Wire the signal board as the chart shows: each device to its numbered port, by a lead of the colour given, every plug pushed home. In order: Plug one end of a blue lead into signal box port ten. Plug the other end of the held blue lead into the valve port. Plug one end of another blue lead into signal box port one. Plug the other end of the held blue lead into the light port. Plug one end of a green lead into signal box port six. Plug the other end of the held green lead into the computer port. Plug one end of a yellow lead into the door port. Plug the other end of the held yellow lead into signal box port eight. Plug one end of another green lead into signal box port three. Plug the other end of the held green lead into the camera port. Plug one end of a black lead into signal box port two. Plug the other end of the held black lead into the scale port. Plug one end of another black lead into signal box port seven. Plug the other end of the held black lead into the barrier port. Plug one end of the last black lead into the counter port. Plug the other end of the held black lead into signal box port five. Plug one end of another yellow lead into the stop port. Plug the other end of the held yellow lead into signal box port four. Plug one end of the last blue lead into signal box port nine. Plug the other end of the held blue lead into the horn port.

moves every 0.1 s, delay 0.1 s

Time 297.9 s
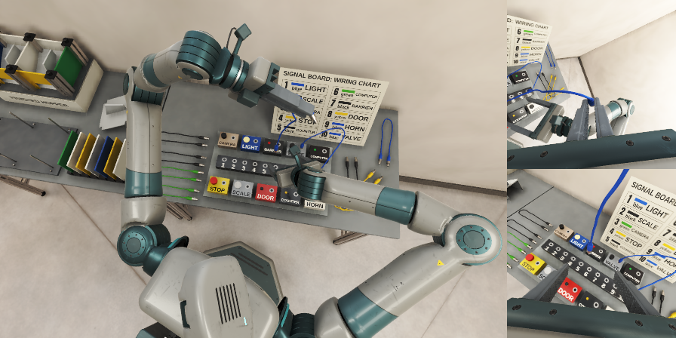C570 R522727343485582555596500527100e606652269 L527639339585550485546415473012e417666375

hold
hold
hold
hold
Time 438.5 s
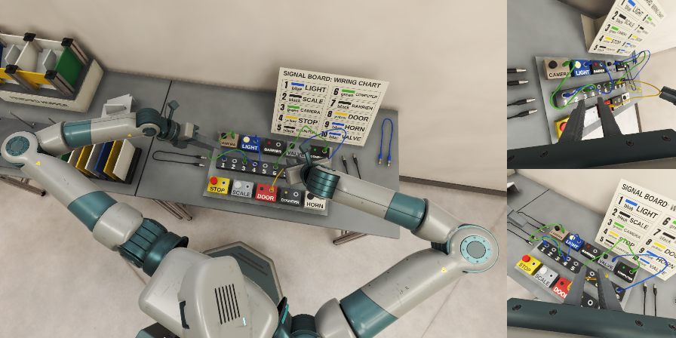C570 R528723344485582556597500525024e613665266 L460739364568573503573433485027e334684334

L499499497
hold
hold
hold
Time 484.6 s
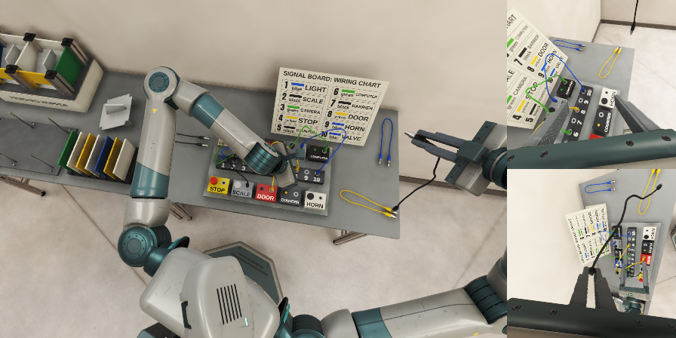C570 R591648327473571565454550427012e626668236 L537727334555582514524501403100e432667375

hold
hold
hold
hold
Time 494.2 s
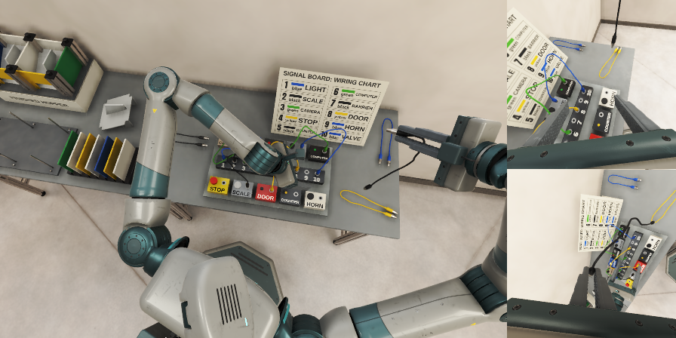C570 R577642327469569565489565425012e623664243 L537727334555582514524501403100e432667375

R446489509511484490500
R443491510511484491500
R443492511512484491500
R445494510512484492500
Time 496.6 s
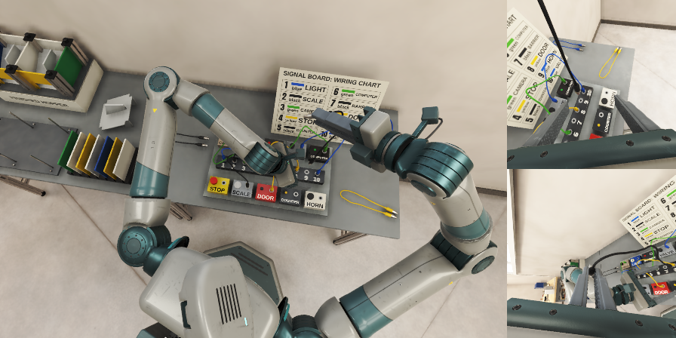C570 R530638336445551567546585473012e615668265 L537727334556582514524500403100e432667375

hold
hold
hold
hold
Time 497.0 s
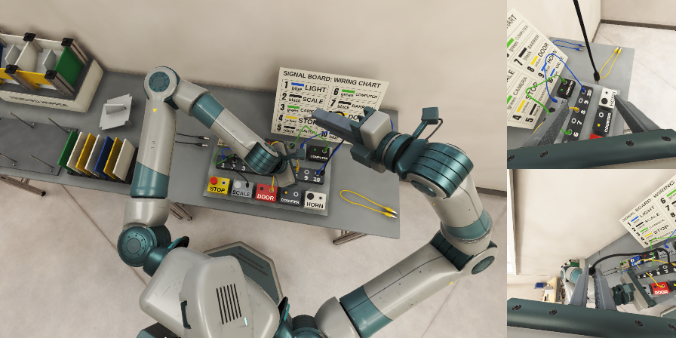C570 R530638336445551567546585473012e615668265 L537727334556582514524500403100e432667375

hold
hold
hold
hold
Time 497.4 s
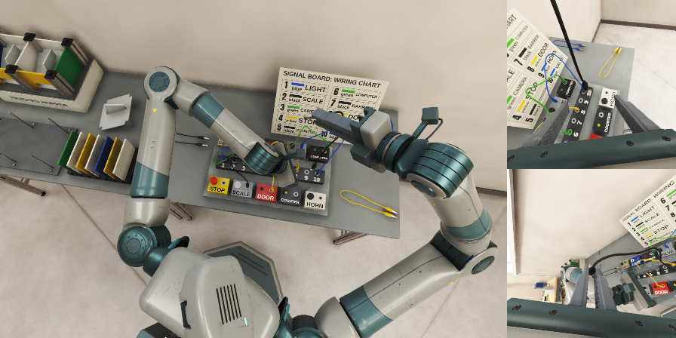C570 R530638336445551567546585473012e615668265 L537727334556582514524500403100e432667375

hold
hold
hold
hold
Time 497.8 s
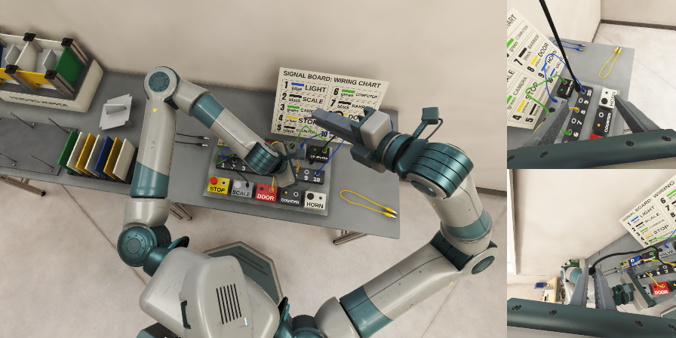C570 R530638336445551567546585473012e615668265 L537727334556582514524500403100e432667375

hold
hold
hold
hold
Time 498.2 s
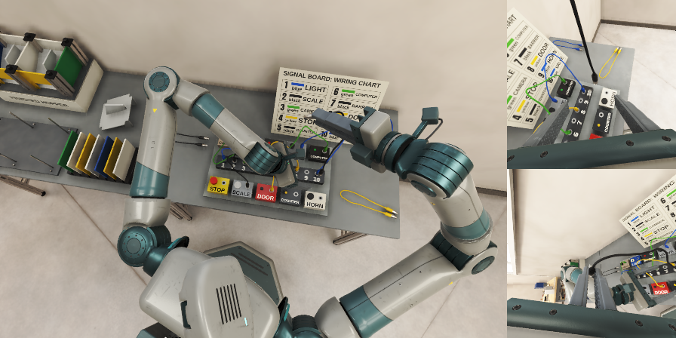C570 R530638336445551567546585473012e615668265 L537727334556582514524500403100e432667375

hold
hold
hold
hold
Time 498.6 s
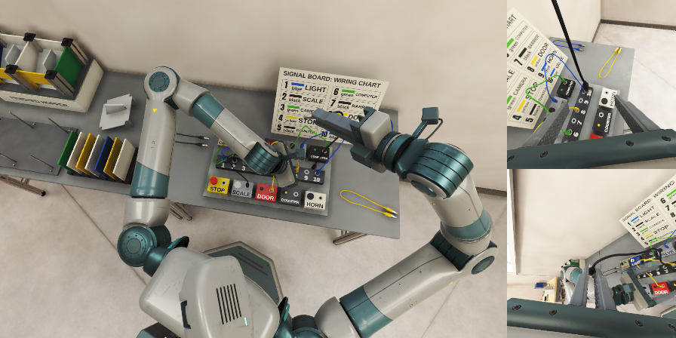C570 R530638336445551567546585473012e615668265 L537727334556582514524500403100e432667375

hold
hold
hold
hold
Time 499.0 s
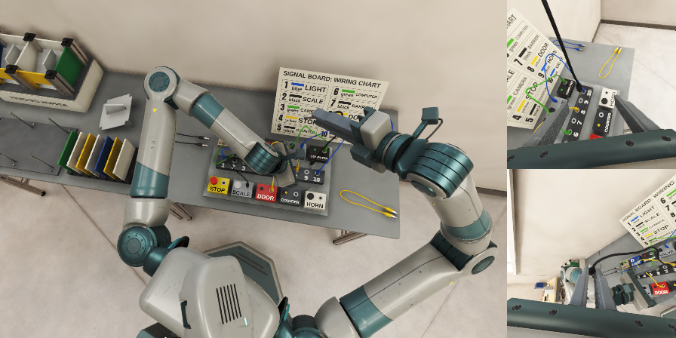C570 R530638336445551567546585473012e615668265 L537727334556582514524500403100e432667375

hold
hold
hold
hold
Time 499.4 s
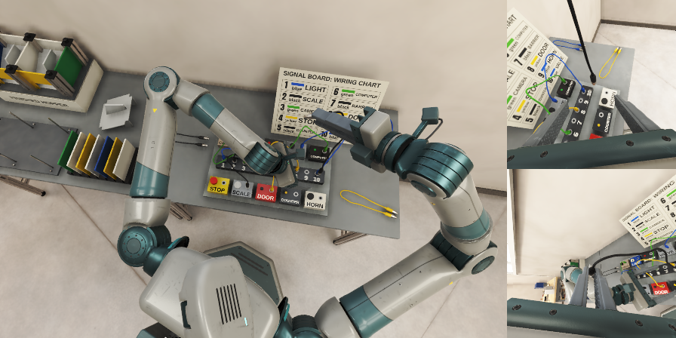C570 R530638336445551567546585473012e615668265 L537727334556582514524500403100e432667375

hold
hold
hold
hold
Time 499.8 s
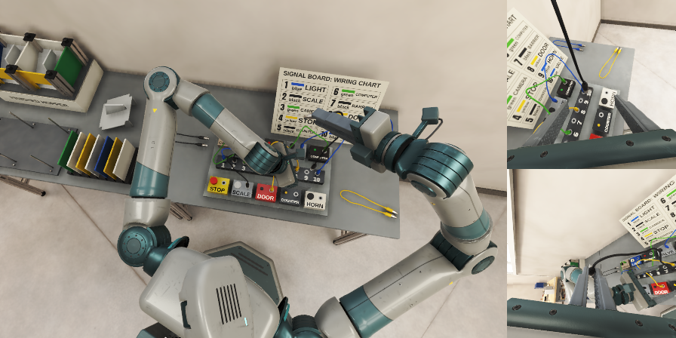C570 R530638336445551567546585473012e615668265 L537727334556582514524500403100e432667375

hold
hold
hold
hold
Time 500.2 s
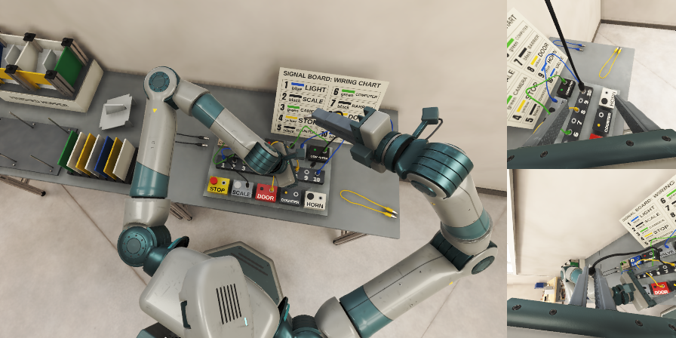C570 R530638336445551567546585473012e615668265 L537727334556582514524500403100e432667375

hold
hold
hold
hold
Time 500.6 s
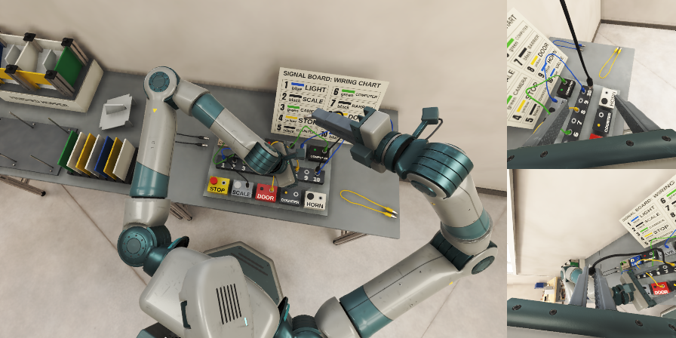C570 R530638336445551567546585473012e615668265 L537727334556582514524500403100e432667375

hold
hold
hold
hold
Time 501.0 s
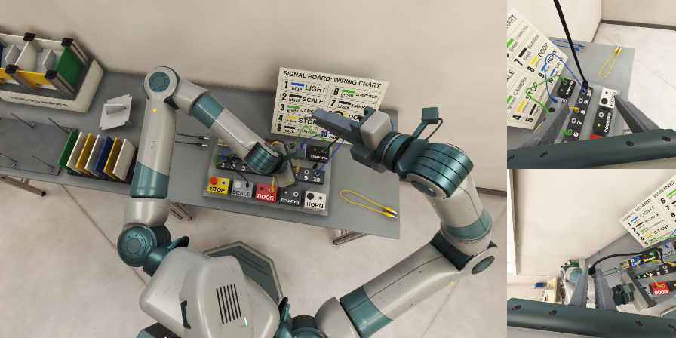C570 R530638336445551567546585473012e615668265 L537727334556582514524500403100e432667375

hold
hold
hold
hold
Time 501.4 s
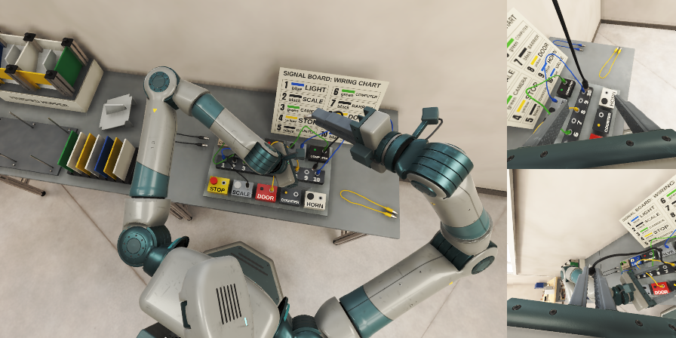C570 R530638336445551567546585473012e615668265 L537727334556582514524500403100e432667375

hold
hold
hold
hold
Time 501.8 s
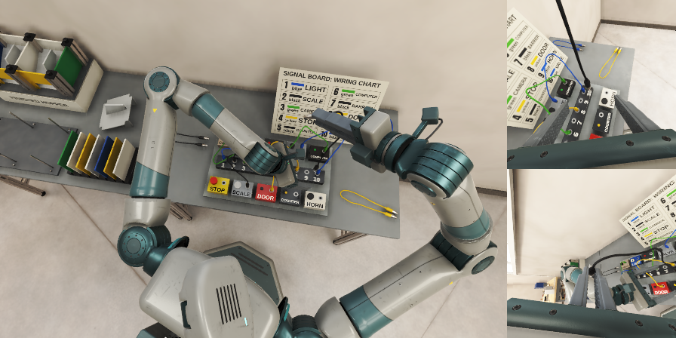C570 R530638336445551567546585473012e615668265 L537727334556582514524500403100e432667375

hold
hold
hold
hold
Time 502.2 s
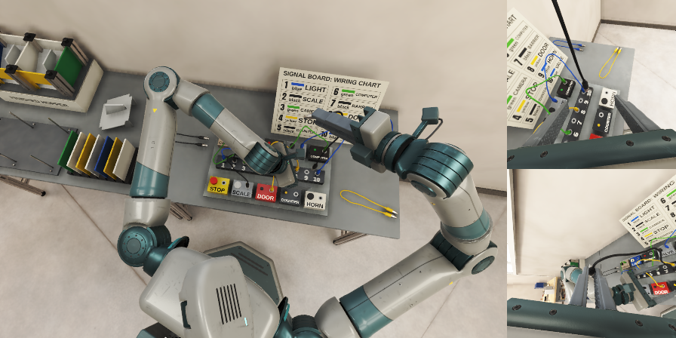C570 R530638336445551567546585473012e615668265 L537727334556582514524500403100e432667375

hold
hold
hold
hold
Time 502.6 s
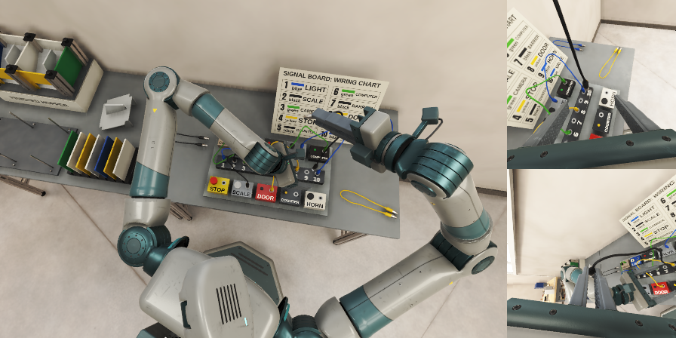C570 R530638336445551567546585473012e615668265 L537727334556582514524500403100e432667375

hold
hold
L505499502
L512500505
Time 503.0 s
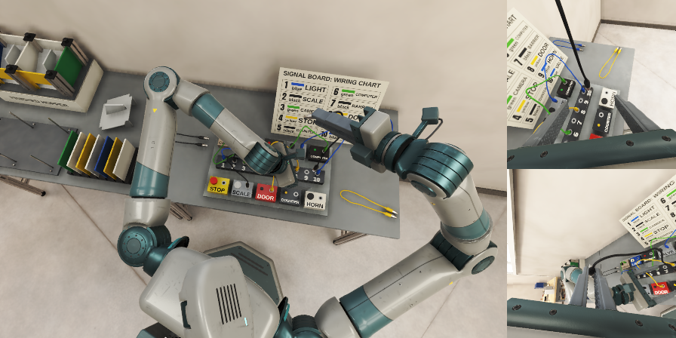C570 R530638336445551567546585473012e615668265 L537727334556582514524500403100e432667375

L522500508
L528500510
L528499510499500499500
L524499507
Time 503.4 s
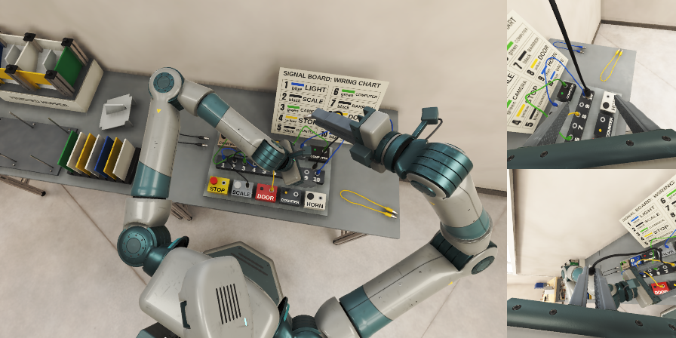C570 R530638336445551567546585473012e615668265 L543727337555582514524500403100e436668375

L515499504
hold
hold
L499499499501500500460
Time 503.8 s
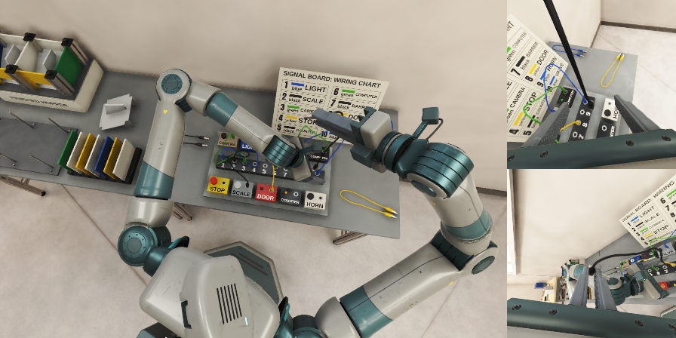C570 R531638336445551567546585473012e615668265 L550727339556582513524499403100e440669375

L499499499501500500460
L499499499500500500460
L499499499500500500460
L499499499500500500460
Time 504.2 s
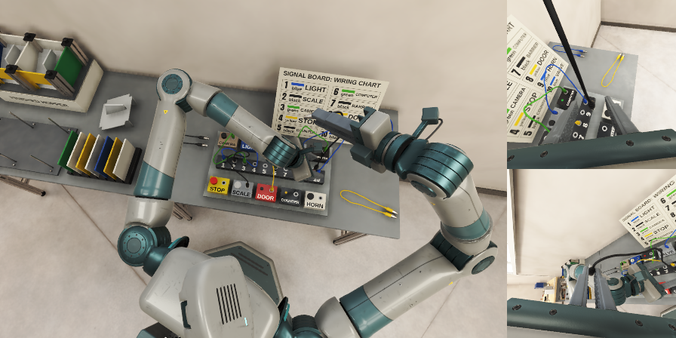C570 R530638336445551567546585473012e615668265 L550727339556582514524500403060e440669375

L499499499500500500460
L499499499500500500473
hold
hold
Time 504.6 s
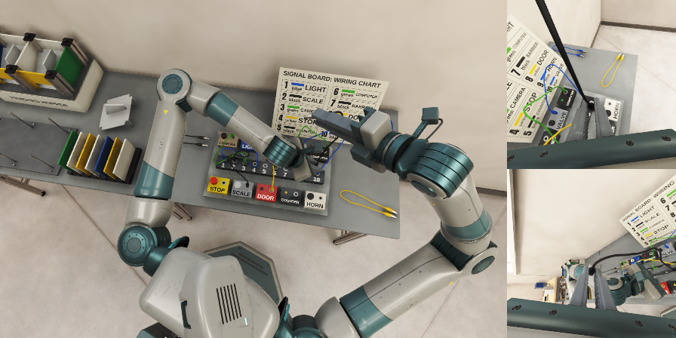C570 R530638336445551567546585473012e615668265 L550727339556582514524500403013e440669375

hold
hold
R500508498501499497500 L499500503
R502518498502498494500 L499503508
R504531498503497489500 L499506515
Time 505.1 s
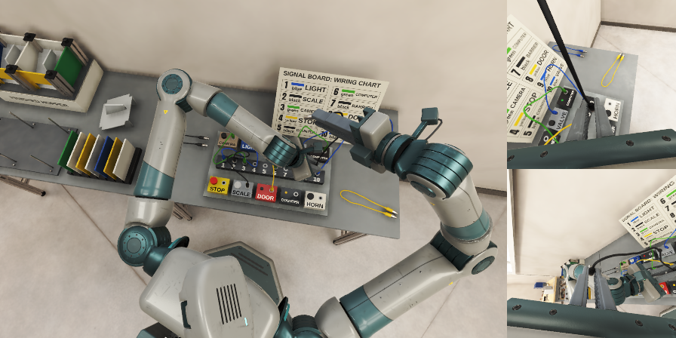C570 R531639336446551567547584474012e615668265 L550727339556582514524500403012e440669375

R505541498504495485500 L499509520
R506550497504494481500 L499511524
R507555496504492478500 L499512527
R508558496504491477500 L498513528
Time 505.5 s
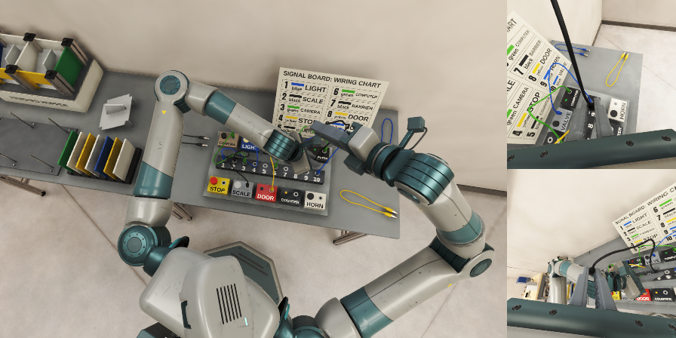C570 R533653335451556566561576480012e617674263 L550731346556582513524500403012e438672376

R508558496504491477500 L496513528
R508559495503490477500 L493513528500499500500
R508559496503490477500 L489512526
R508558496502489478500 L484510523
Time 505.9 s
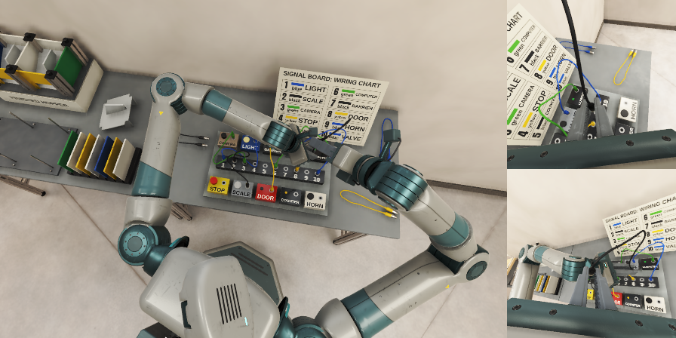C570 R536672334460565565580559491012e619681261 L549735355555582513524499403012e433677377

R507559496502489478500 L480508518501499499500e477505502
R506559497501489478500 L481506513e478505502
R504559498501489478500 L484503509
R501558499501488478500 L490502505
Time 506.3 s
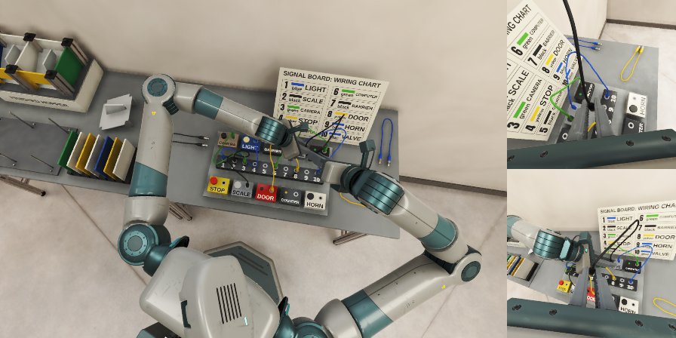C570 R538691333469572562593537503012e621689260 L543738361556582514525500403012e426679378

R498559501500488478500
R494558503499487479500
R489557506499487480500 L499499499
R483555509499489483500
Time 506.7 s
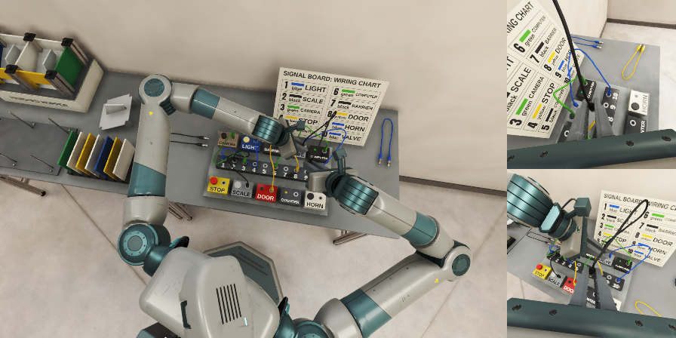C570 R538710334479579558598514516012e620695262 L542739362556582515525500403012e423679378

R480553510499492487500
R480545509499495492500
R484535507
R490521504500499498500
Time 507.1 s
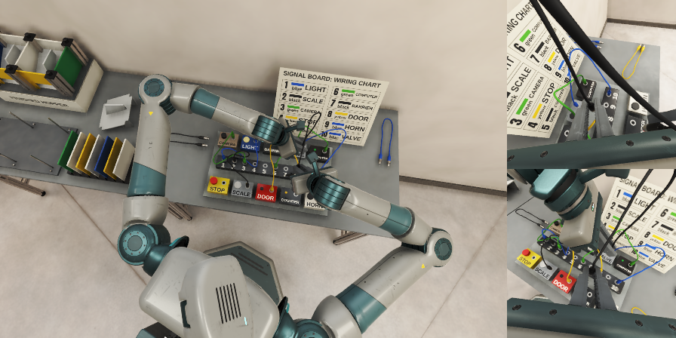C570 R532727338485582555597501525012e615702270 L542739362556582515525500403012e423679378

hold
hold
R499500499
L499499499
hold
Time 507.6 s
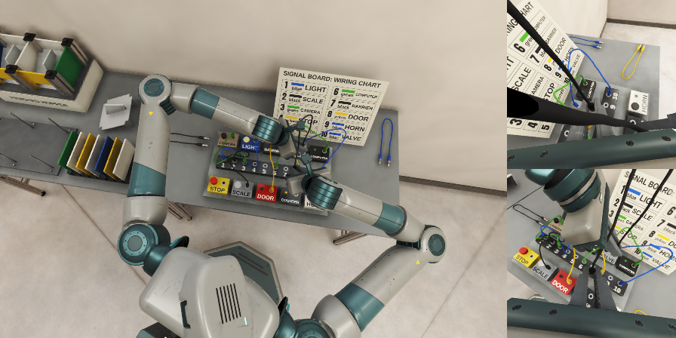C570 R530731339486582555597500525012e613705272 L542738362556582515525500403012e423679378

hold
hold
R500499499
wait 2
R504502502 L494500505
R508505505 L487502513
R515510509 L477505524500500499500
R520513513 L468507533500500498500
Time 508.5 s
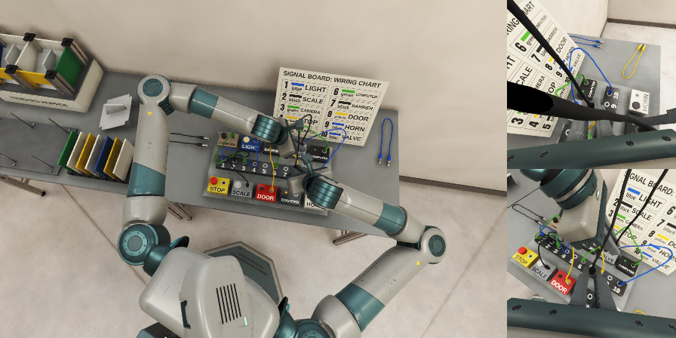C570 R531732339486582555597500526012e613706271 L540739364556582515525500403012e421680378

R524516515501500500500 L462511540501500497500
R525516515 L459516543501500497500
R522514513 L464528540501499497500e456522495
R517511510 L472539533501499497500
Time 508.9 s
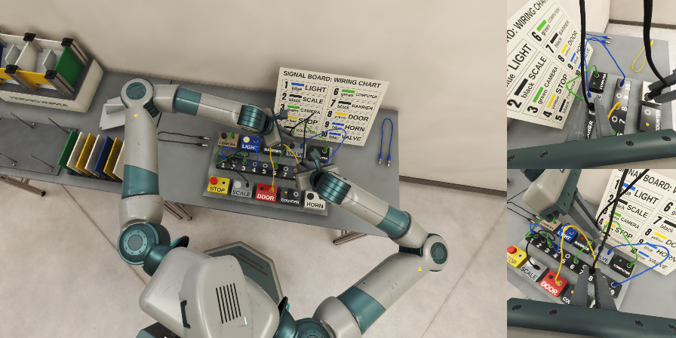C570 R538737344485582555597500526012e616710266 L529742376558580515525500403012e406685378

L485550522
R505502502 L495553512501500498500
R502500500 L501546505
L503536501
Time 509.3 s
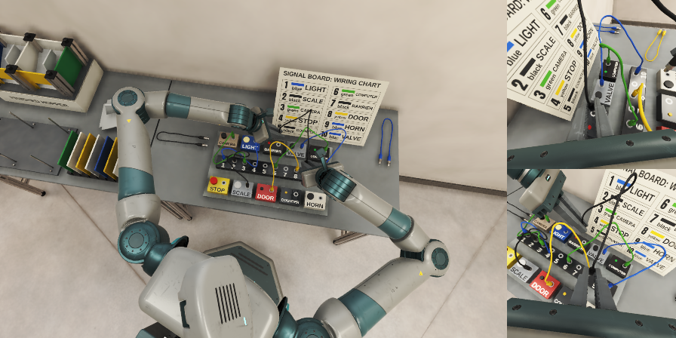C570 R543740347485582556597500526012e617712263 L523757385560579515525500403012e398694377

L502522499
hold
hold
hold
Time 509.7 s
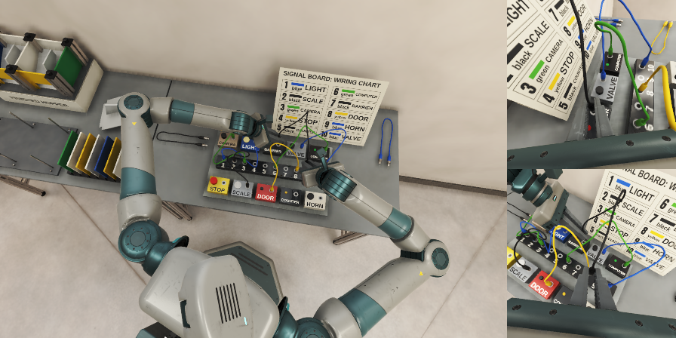C570 R543740347485582556597500526012e618712263 L524766385561578516525500403012e399700377

hold
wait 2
L501498499
hold
hold
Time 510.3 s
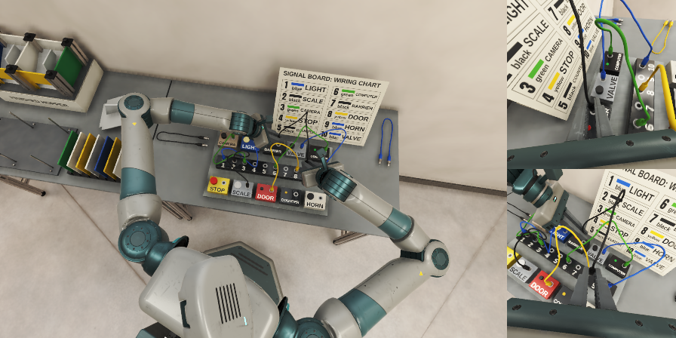C570 R543740347485582556597500525012e618712263 L524766385561578516525500403012e399700377

hold
hold
L498504499
L497509499
L498512499
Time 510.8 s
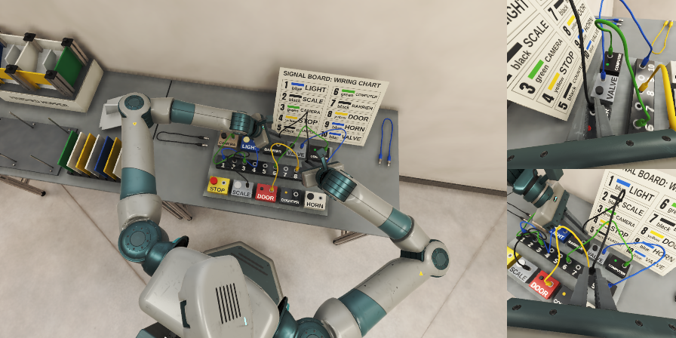C570 R543740347485582556597500525012e618712263 L524767385561578516525500403012e399700377

L500511500
L502509499
L503507499
L501505499
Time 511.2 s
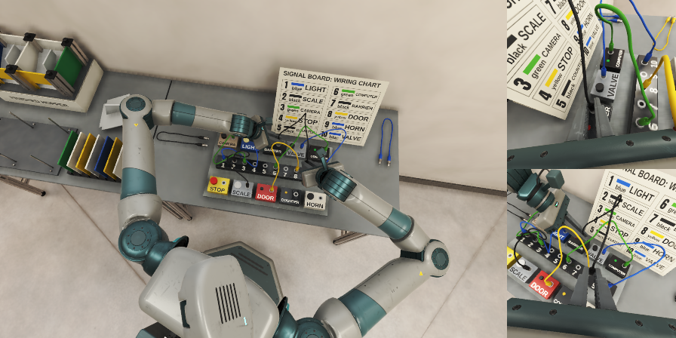C570 R543740347485582556597500525012e618712263 L524771385561578516525500403012e399702376

L500504499
hold
hold
hold
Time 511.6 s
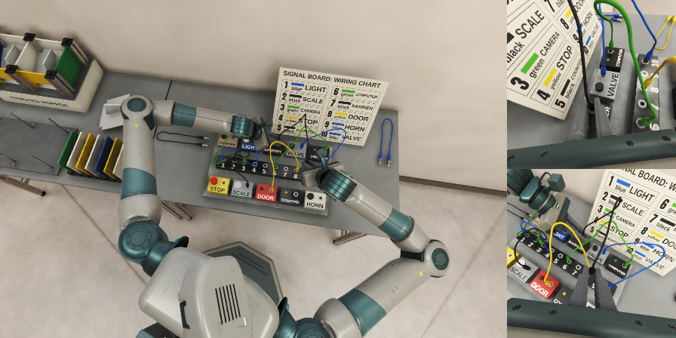C570 R543740347485582556597500526012e618712263 L524772385561578516525500403012e399703376

hold
L500506499
L500510499
L500513499
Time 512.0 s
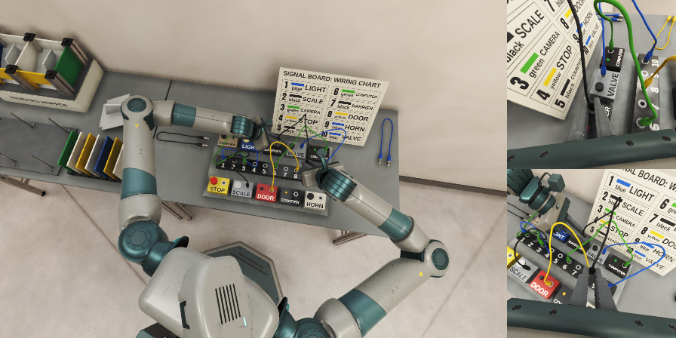C570 R543740347485582556597500525012e617712263 L524772385561578516525500403012e399703376

L500514499
L500514499
hold
L499509499
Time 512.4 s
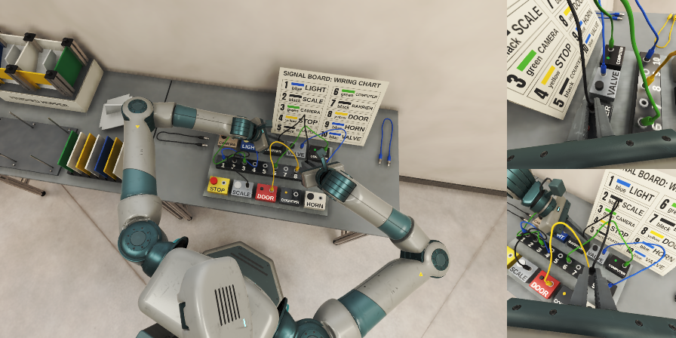C570 R543740347485582556597500526012e617712263 L524774385561577516525500403013e400705376

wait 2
L499502499e503498501
L500497499e502495501
L500496499e502495501
L500495499e502496501
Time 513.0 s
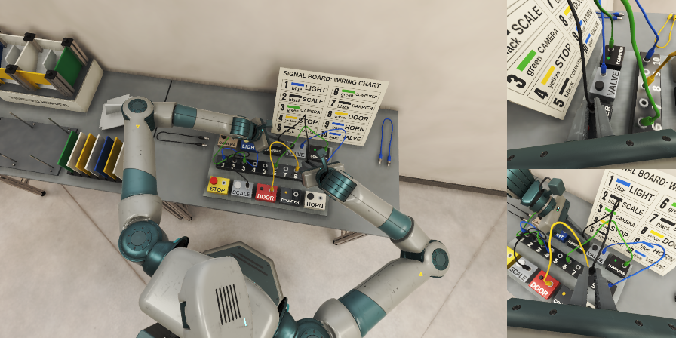C570 R543740347485582556597500525012e618713263 L524774385561578516525500403012e400704376

Le501496501
hold
hold
hold
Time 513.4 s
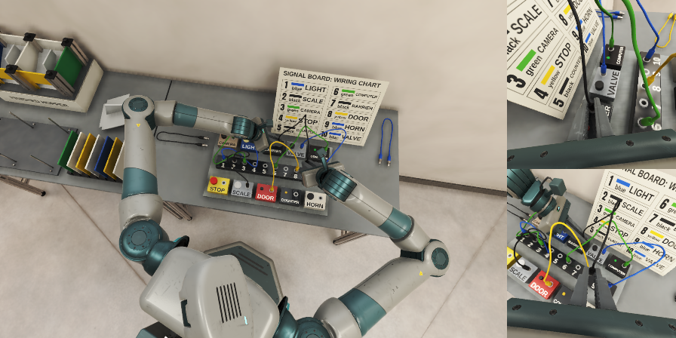C570 R543740347485582556597500525012e618713263 L524774385560578515525500403012e400703377

L499501499
L499507499
L499508499
hold
